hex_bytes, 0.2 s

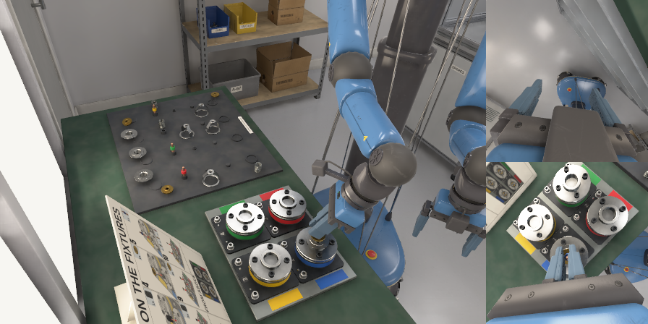R 171 606 476, -42 90 9, 21 0 98, 12. L 463 658 492, 0 100 0, -87 0 49, 94. Base. Camera 704, 2 66 75, 100 -2 0

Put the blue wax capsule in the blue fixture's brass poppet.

800800800800800800BF8800800800800800800000800800800
